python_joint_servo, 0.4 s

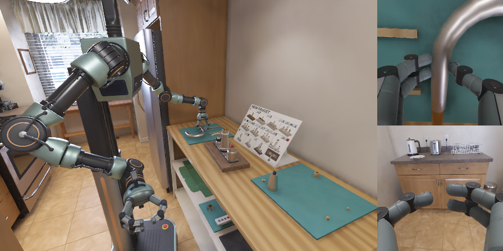R joints -53 35 114 114 83 32, 212 -582 1100, 36 -93 -7, -93 -36 0, 16, tips 0 -17 130, 12 16 130, -12 16 130. L joints 25 25 48 25 -77 -4, 509 463 905, 1 -3 -100, -98 -22 0, 20, tips 0 19 145, 12 -18 146, -12 -18 146. Torso joints 941. Base. Camera 305 -923 1498, 6 93 -37, 100 -8 -5
right.servo_j([-0.918, 0.604, 1.981, 1.996, 1.451, 0.551])
right.gripper.move(0.016)
right.move_thumb(0.000, -0.017, 0.130)
right.move_index(0.012, 0.016, 0.130)
right.move_middle(-0.012, 0.016, 0.130)
left.servo_j([0.440, 0.432, 0.839, 0.431, -1.336, -0.078])
left.gripper.move(0.020)
left.move_thumb(0.000, 0.019, 0.145)
left.move_index(0.012, -0.018, 0.146)
left.move_middle(-0.012, -0.018, 0.146)
torso.move(0.941)
base.move(0.000, 0.000, 0.000)

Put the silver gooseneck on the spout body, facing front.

right.servo_j([-0.918, 0.604, 1.980, 1.997, 1.451, 0.552])
right.move_thumb(0.000, -0.018, 0.130)
left.servo_j([0.428, 0.475, 0.883, 0.534, -1.386, -0.097])
left.gripper.move(0.005)
left.move_thumb(0.000, -0.008, 0.132)
left.move_index(0.012, 0.002, 0.138)
left.move_middle(-0.012, 0.002, 0.138)
